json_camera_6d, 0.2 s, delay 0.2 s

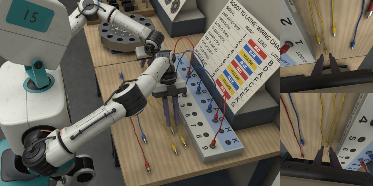R 130 117 1216, 13 96 26, 96 -18 19, 24. L 28 -141 1485, -13 29 95, -96 18 -19, 24. Base. Camera 973, 0 -72 -69
{"right": {"position": [0.130, 0.117, 1.216], "rotation": [-0.228, -0.222, 0.948, 0.965, -0.184, 0.189], "gripper": 0.024}, "left": {"position": [0.028, -0.141, 1.485], "rotation": [0.229, 0.939, -0.257, -0.964, 0.183, -0.191], "gripper": 0.024}, "base": [0.000, 0.000, 0.000]}

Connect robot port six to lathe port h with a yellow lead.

{"right": {"position": [0.129, 0.133, 1.230], "rotation": [-0.228, -0.223, 0.948, 0.965, -0.184, 0.189], "gripper": 0.024}, "left": {"position": [0.027, -0.126, 1.501], "rotation": [0.229, 0.939, -0.257, -0.964, 0.183, -0.191], "gripper": 0.024}, "base": [0.000, 0.000, 0.000]}
